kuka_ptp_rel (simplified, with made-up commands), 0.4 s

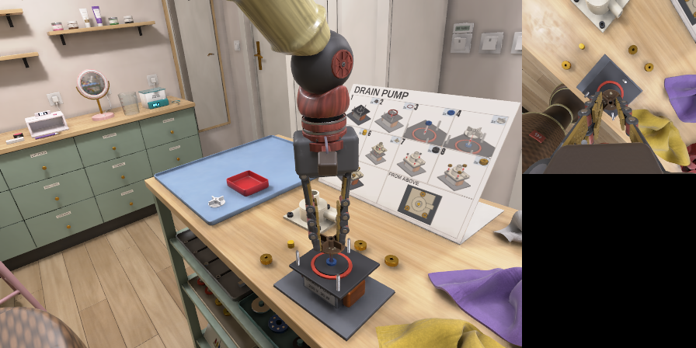R joints 7 13 29 97 0 40 -54, 568 -67 127, 2 0 -100, 72 -69 1, 27. Torso joints 255. Camera 209 -385 466, 54 73 -42, 77 -63 -11

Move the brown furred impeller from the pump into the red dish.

PTP_REL {A1 -0.52, A2 0.02, A3 -0.07, A4 -0.08, A5 -0.01, A6 0.10, A7 0.52}
GRIP(17.6)
